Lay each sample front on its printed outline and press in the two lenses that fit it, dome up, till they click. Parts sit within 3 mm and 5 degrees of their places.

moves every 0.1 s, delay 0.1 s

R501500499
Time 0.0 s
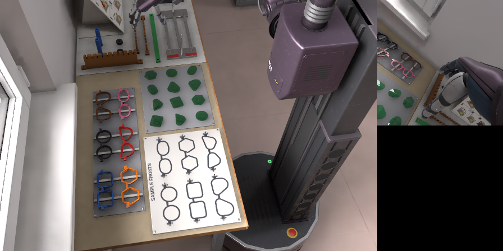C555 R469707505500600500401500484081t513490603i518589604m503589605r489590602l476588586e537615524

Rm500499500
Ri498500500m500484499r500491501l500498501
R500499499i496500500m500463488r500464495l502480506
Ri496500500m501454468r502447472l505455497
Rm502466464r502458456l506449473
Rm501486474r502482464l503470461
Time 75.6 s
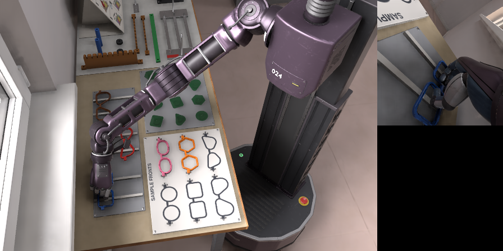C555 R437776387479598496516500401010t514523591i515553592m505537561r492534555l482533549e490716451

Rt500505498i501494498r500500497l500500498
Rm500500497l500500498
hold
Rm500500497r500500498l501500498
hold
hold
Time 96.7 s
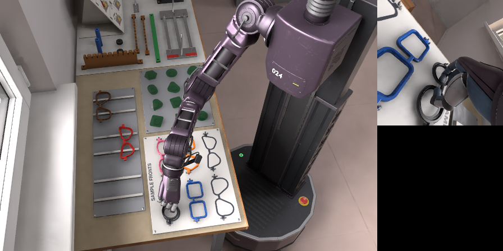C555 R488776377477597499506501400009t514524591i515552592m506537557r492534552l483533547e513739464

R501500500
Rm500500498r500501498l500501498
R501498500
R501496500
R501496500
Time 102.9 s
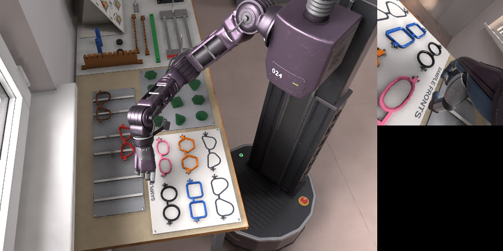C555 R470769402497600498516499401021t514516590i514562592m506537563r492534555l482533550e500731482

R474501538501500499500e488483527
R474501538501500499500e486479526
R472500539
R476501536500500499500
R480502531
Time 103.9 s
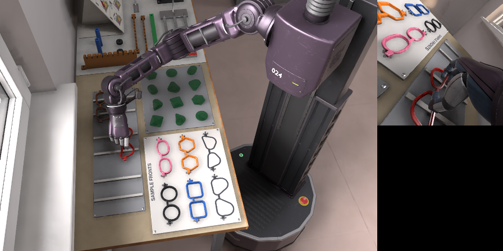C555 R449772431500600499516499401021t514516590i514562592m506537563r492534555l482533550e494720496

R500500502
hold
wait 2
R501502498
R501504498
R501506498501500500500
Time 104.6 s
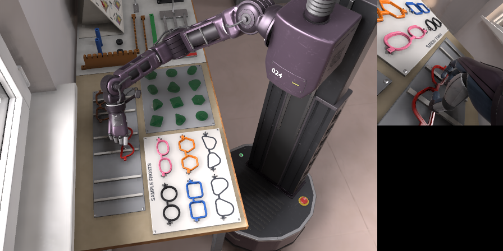C555 R449773432499600499516499401021t514516590i514562592m506537563r492534555l482533550e494721496

R501507500
R500506500
R500504500
R500502500
R500501500
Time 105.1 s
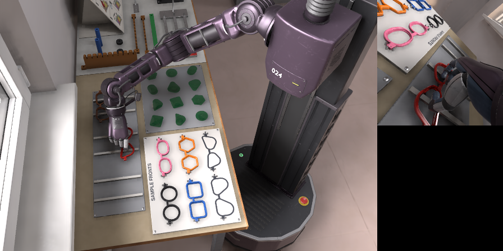C555 R449776432500600500516500401021t514516590i514562592m506537563r492534555l482533550e494721494

hold
hold
hold
Rt500505500i500495500
hold
Ri500494500
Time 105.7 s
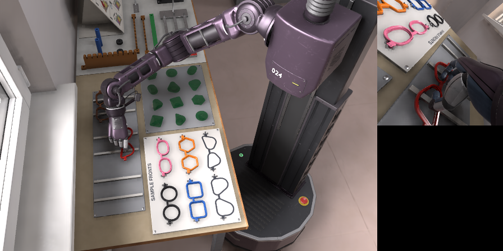C555 R448776432500600500516500401016t514519591i514559592m506537563r492534555l482533550e494721494

Rt500502500i500494500
Ri501494500
Rt501502500i501494500
Rt501500500i500499499
Rt500502499i500497498m500500499r500500499l500500499
Rt500504498i501496497m500500497r500500497l500500498
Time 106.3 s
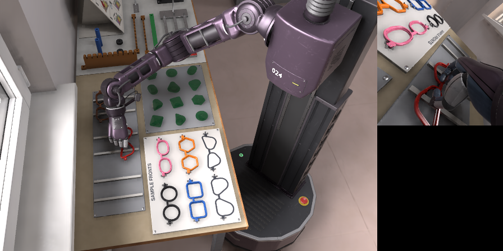C555 R448776432499600500516500401011t514521591i515552592m506537562r492534555l482533550e494721494

Rt500502499i501497499
Rm500500497r500500498l501500498
Rm500500497r500500498l500500498
Ri500496499
Rl500501499
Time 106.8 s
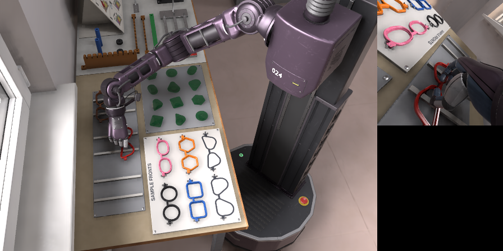C555 R448776432500600500516500401010t515522590i515553592m506537558r492534551l482533547e494721494

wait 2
R501498500
R501496500
R501492500
R501490499
R505488499
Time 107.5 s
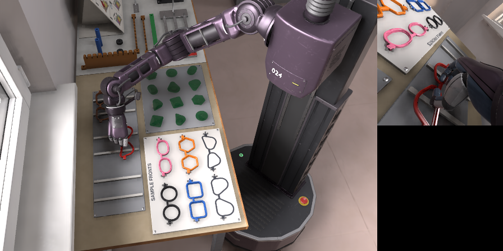C555 R449774432500600500516500401010t515522591i515552592m506537557r492534551l482534546e494721495

R510488498
R519491497
R527493496
R536496496
R542498496
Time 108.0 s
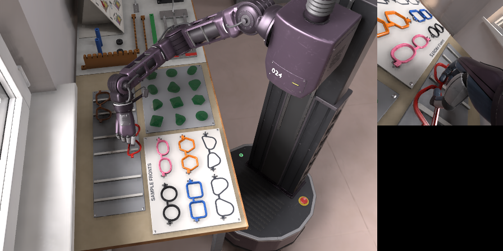C555 R459769431499600500516500401010t515522591i515552592m506537557r492534551l482534546e497720503

R546500496e516505519
R548501495t499502499i501496498r499501499
R547502495t499503499m500500499l500500499
R547502495i501495498m500500498r500501499
R545502495500500500500t500503498r500501499l500500499
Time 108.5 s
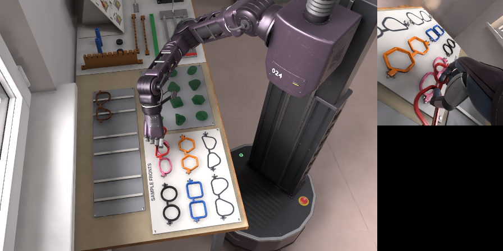C555 R483770429499600500516500401010t514523591i515553592m506537556r491535550l482534545e505722512

R545500494r500501498l500500499
R546499494m500501499
R547499493i501494497
R547499493
R544499492
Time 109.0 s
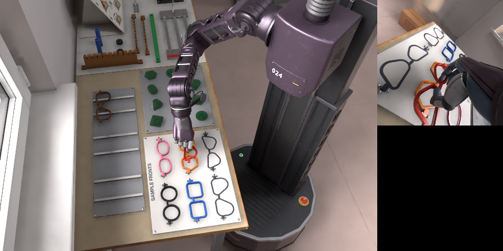C555 R504770427499600500516500401010t515523591i515553593m506538555r492536548l482534544e513727514

R537503494e527517497
R528507497e530516497
R520508498t499501499i501495498
R515507498i501496498m500499501r500499501
R510506497m500499502r500499502l500500501
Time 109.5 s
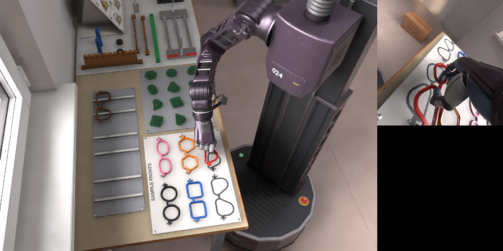C555 R520772425499600500516500401010t514523591i515553593m506538555r492535549l482534544e527735513

R507505497
R504503498
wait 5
R500500499
hold
hold
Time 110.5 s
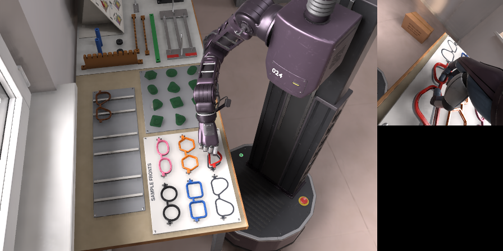C555 R522774425499600500516500401009t514523591i515553592m506537556r492535550l482534545e529736512

R499502499498501499500
R498503499497501499500e508501502
R499502498497501499500
R500502498e509505497
hold
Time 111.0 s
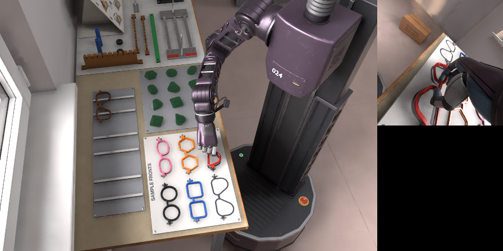C555 R522775424500600496515496401009t514523591i515553592m506537556r492535550l482534545e532737513

R500501499
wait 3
R500501499501500500500
R500502498
R500503498
R500504499
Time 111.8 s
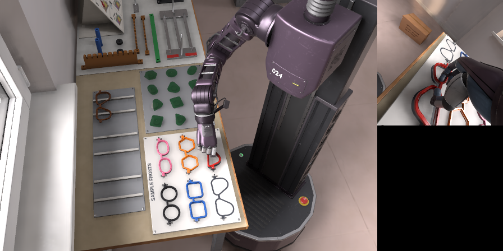C555 R521775424501600497515497401009t514523591i515553592m506537556r492535550l482534545e532738512

R500503499
R500503499
hold
hold
hold
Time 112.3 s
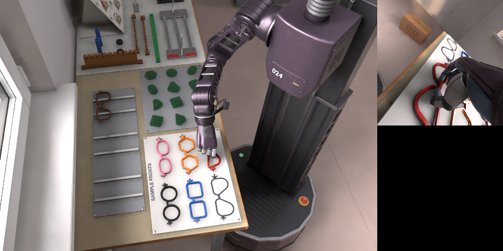C555 R521777424501600497515497401010t514523591i515553592m506537556r492535550l482534545e533738512

Rt500501499i500498499
Rt501500500i500499500
Rt500498500i500502500
Rt500495501i500505500
Rt499492500i499511500m500500502r500500501l500500501
Rt499496499i498511499m500500504r500500502
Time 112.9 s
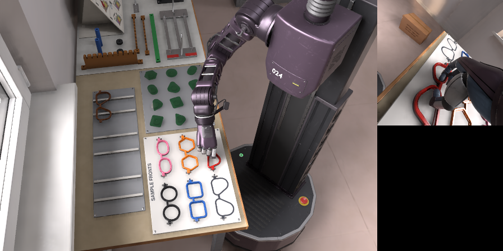C555 R521777424501600497515497401015t515519591i515556592m506537557r492535550l482534545e533738512

R500500499i498505499m500500504l500500502
Rm500500503r500500502
Ri500499500
Ri500499500m500500501r500499503l501499503
hold
hold
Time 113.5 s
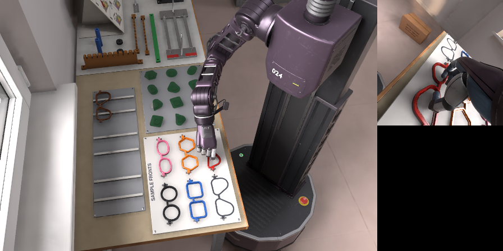C555 R521777424501600497515497401021t514516590i514563592m506537562r492534554l482533549e532738512

R500494499m500500501
R498488500
R491485504
R483486509
R472489514
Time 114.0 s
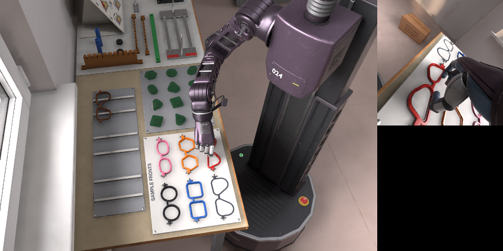C555 R517771426500600497515497401021t514517590i514563592m506537563r492534555l482533550e529736513

R462492519500499501500
R457496521500500502500
R458498521500500503500e480477515
R459498520501500503500
R458498520501500503500
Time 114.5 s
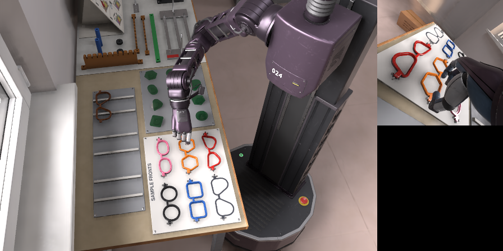C555 R498769435498600497516497401021t514517590i514563592m506537563r492534555l482533550e520728519

R457500520500500503500
R455502521500500504500
R456502522500500504500
R457501523500500504500
R457500521500500504500
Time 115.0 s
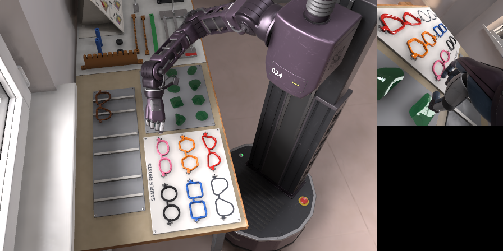C555 R473769447492600497516498401021t514517590i514563592m506537563r492534555l482533550e511719522

R457499519
R458499519501500503500
R459499520501500504500
R459500520500500504500
R457500520500500504500
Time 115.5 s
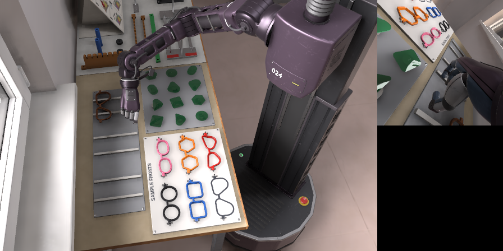C555 R450769457486599496516498401021t514517590i514563592m506537563r492534555l482533550e504716518

R457500521501500504500
R456500523501500504500
R461502521
R466504517500500502500
R473505511
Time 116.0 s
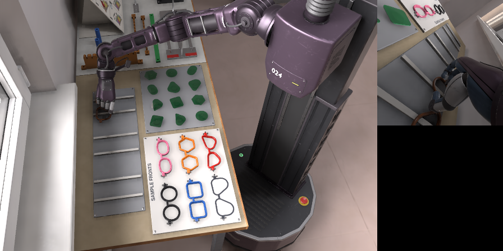C555 R428770468482598496517499401021t514517590i514563592m506537563r492534555l482533550e492713506

R480505508
R486504506
R491503504
R496501502
hold
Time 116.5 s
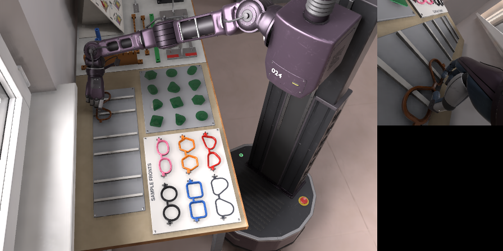C555 R421772471481598496517499401021t514517590i514563592m506537563r492534555l482533550e485709495

hold
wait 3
R502499500
R503498500
hold
hold
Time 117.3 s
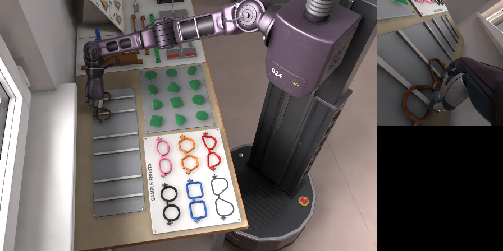C555 R421772471481598496517499401021t514517590i514563592m506537563r492534555l482533550e485709495

hold
R502501499
R503503498
R503504498501500501500
R502505498
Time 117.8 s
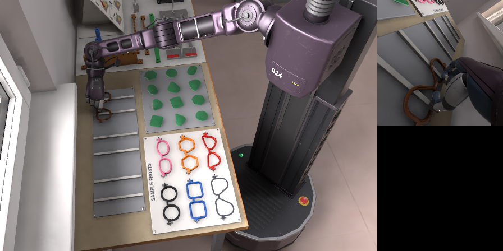C555 R421773471481598496517499401021t514517590i514563592m506537563r492534555l482533550e485709495

R502504499
R502503499
R502502499
hold
R501500499
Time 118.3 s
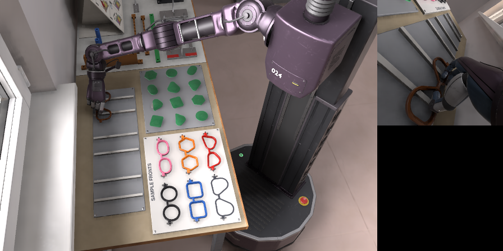C555 R421776470480598497517500401021t514517590i514563592m506537563r492534555l482533550e485710494

hold
hold
R502499500
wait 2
R501500500
hold
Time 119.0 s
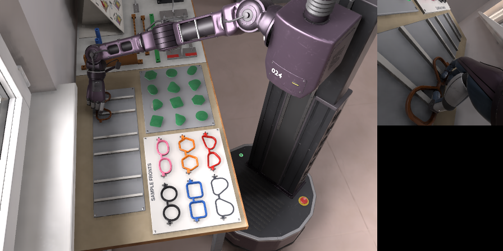C555 R421776470480598497517500401021t514517590i514563592m506537563r492534555l482533550e485710493

hold
R502499499
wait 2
Rt501505500i501495500
hold
Ri500495500
Ri500495500
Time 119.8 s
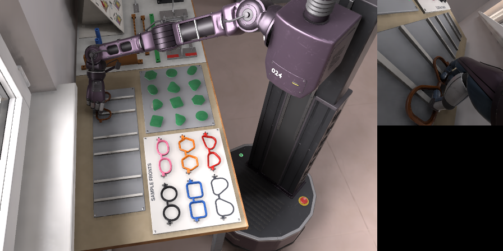C555 R421776470480598497517500401015t514520590i514559592m506537563r492534555l482533550e485709492

Rt500501500i501495500
Rt500502500i501495500
Rt500501501i500499500
Rt500501500i500498499m500500499r500500499l500500499
Rt500502499i501497498m500500497r500500497l500500498
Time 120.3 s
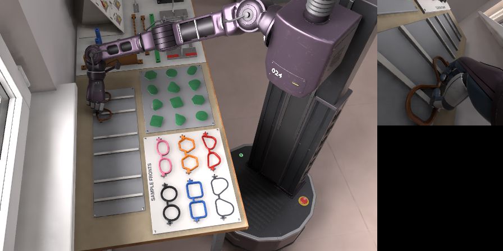C555 R421776470480598497517500401011t515522591i515554592m506537562r492534555l482533550e485709492

Rt500504498i501495498
Rm500500497l500500498
Rm500500497r500500498l500500498
Rr500500498
Rm500500497r500500498l501501498
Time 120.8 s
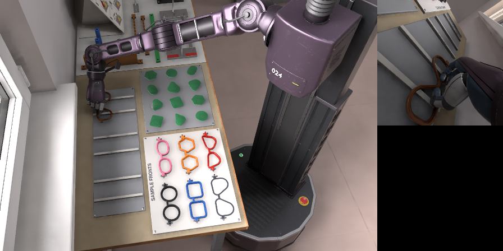C555 R421776470480598497517500401010t515523591i515554591m506537557r492534551l482533546e485709492

hold
hold
R502498499m500501499r500501499l500501499
R502495500
R502492500
R502489500
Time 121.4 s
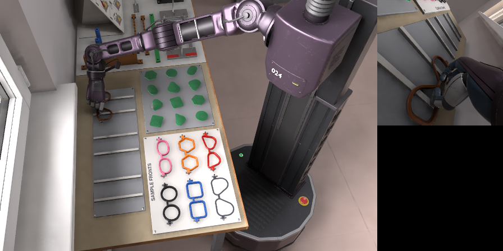C555 R421775470480598497517500401010t515523591i515554592m506538555r492535550l482535545e485710493

R504487498t500502499i500497499m500499501l500499500
R507486495l500499501
R514489489m500500502r500500501
R522492481m500500501
R531496475
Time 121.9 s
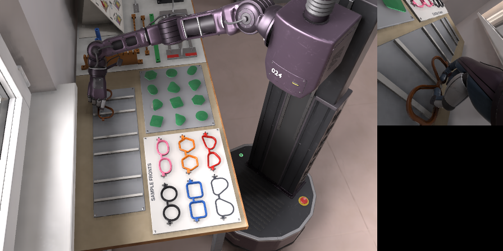C555 R426769466480598497516501401010t515523591i515554592m506537557r492535550l482534546e491712505

R537498472500500499500
R538499469500500498500i501496499
R536499466
R535500466499501498500t500504498i501494498m500500499r500501499l500500499
R536501467499501498500
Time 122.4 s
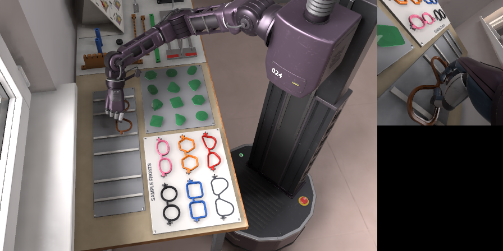C555 R445769451482598498516501401010t514523591i515554592m506537556r492535550l482534546e498713514

R537500467500500498500m500500498r500501498l500501499
R538500467500500498500l500501499
R537500468500500498500
R537500468500500498500t501503498i501495498
R537499468500500498500m500500501r500500501
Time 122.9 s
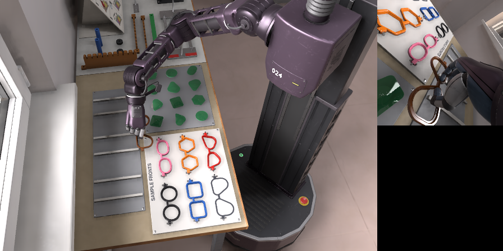C555 R462769436485599499515501401010t514523591i515554592m506537554r492536548l482535544e500716514

R537499469t501502499i501496498r500499501l501499501
R537500469500500498500m500500502r500499502
R537500467l500499501
R538500467500501498500l500500501
R538500468500501498500
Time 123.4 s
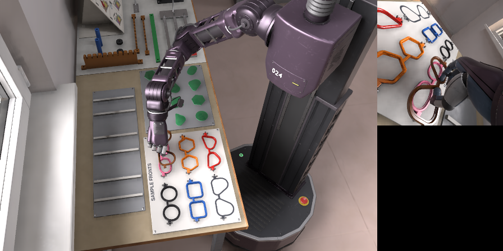C555 R484769419488599499514501401010t515523591i515554592m506537556r492535550l482534545e505727504

R537499469500500498500
R536498470500500498500
R536499470
R537501470500500499500e513517472
R537500468500500499500
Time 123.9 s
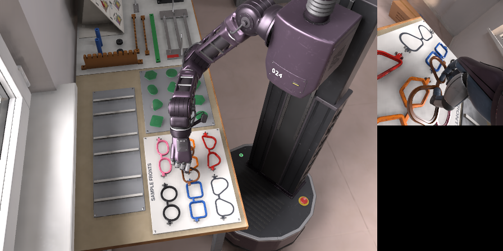C555 R503769403491600499514501401010t515523591i515553592m506537557r492535551l482534546e512737491

R538500466500500498500
R538500466500501498500
R537502470e518511469
R531505475500500499500
R521508481
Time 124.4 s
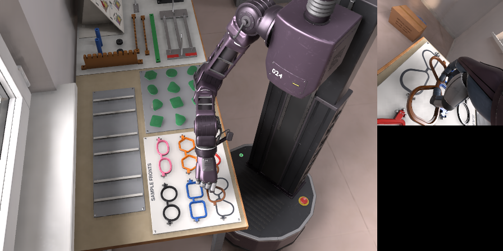C555 R520770389493600500513501401010t515523591i515553592m506537557r492535551l482534546e520743477

R514509486
R511508490
R509506492
R507504494
hold
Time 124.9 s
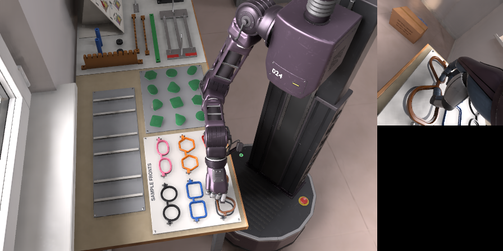C555 R527773383494600500513501401010t515523591i515553592m506537557r492535551l482534546e525746471

hold
hold
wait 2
R500501499
hold
R500500500
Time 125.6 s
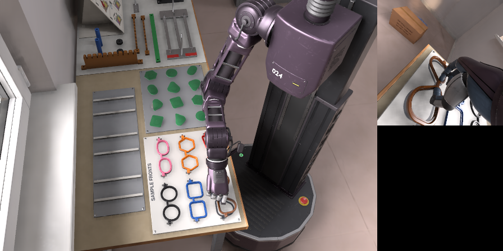C555 R527774383494600500513500401010t515523591i515553592m506537557r492535551l482534546e526746470

hold
hold
hold
R500500499497503502500
R499500499493505504500
R499500499494504503500
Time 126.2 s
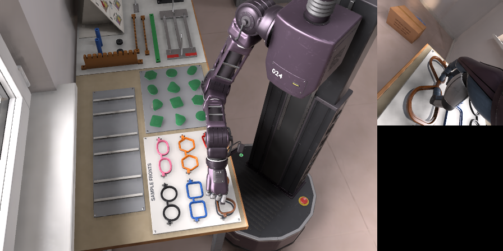C555 R527774383492600497511498401010t515523591i515553592m506537557r492535551l482534546e526746471

R499500499
hold
hold
hold
hold
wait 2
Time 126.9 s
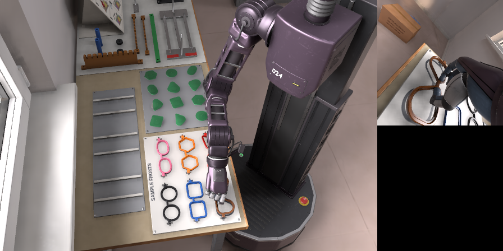C555 R526774382490599493508494401010t515523591i515553592m506537557r492535551l482534546e528747473

R501500499
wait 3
R501502499
R501504499
R501505500
R501504500
R501504500
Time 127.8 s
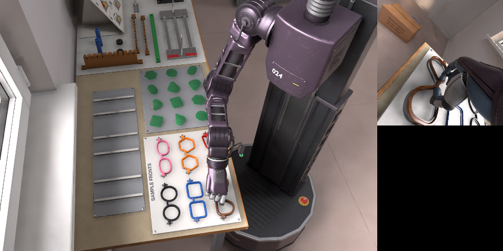C555 R526776382490599493508494401010t515523591i515553592m506537557r492535551l482534546e529747473

R501503499
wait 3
Rt500501499i500498499
Rt501500500i500499500
Rt500498500i500502500
Rt500495501i500505500
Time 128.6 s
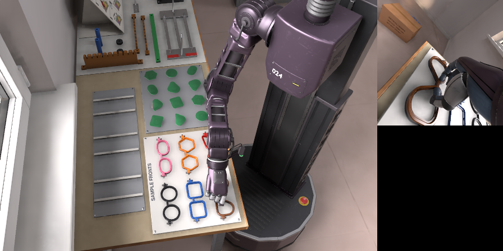C555 R526777382490599493508494401010t515523591i515553592m506537557r492535551l482534546e529747473

Rt499491500i499509500m500500501r500500501l500500501
Rt499494500m500500503r500500502l500499502
Rt499498499m500500504r500500503l500499502
Rm500500504r500500502l500499502
Rr500500502
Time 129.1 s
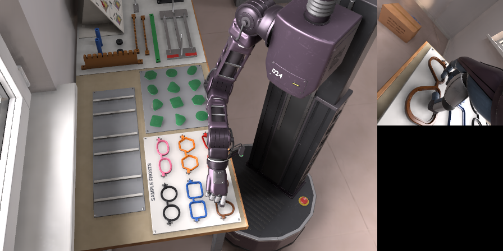C555 R526777382490599493508494401022t514515591i514562592m506537560r492535553l482533548e529747473

Ri500500499r500499502l500500502
hold
Rt500501500
Rm500500501
hold
R501495499e499494501
R501487499e499486501
R500479500e499479500
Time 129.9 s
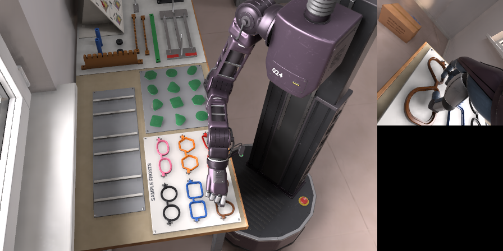C555 R526775382490599493508494401021t514517590i514562591m506537563r492534555l482533550e529746473

R501475500e500478500
R501473500e500478499
R501476499e500478499
R500479499e500478500
R501484499e500478501
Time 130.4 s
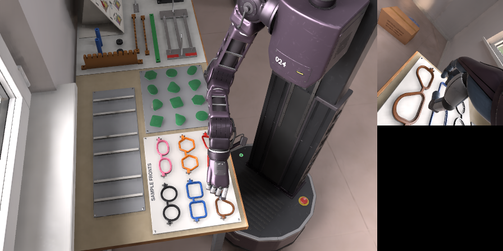C555 R526761382490599493508494401021t514517590i514562591m506537563r492534555l482533550e529733473

R501491500
hold
hold
hold
hold
B500500499
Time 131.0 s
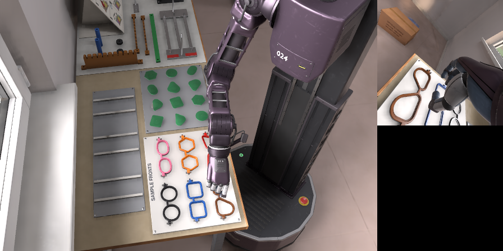C555 R526759382490599493508494401021t514517590i514562591m506537563r492534555l482533550e528730473

B500504491
B500510475
B501517457
B502521445
B502523440
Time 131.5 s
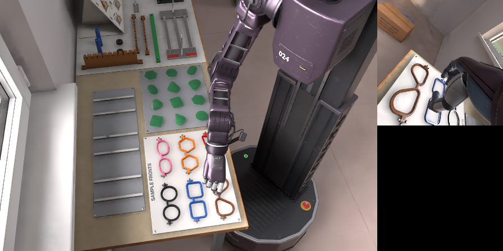C555 R522759386490599494497494400021t514517590i514562591m506537563r492534555l482533550e535730476

B501522444
B501517457
B501510474
hold
hold
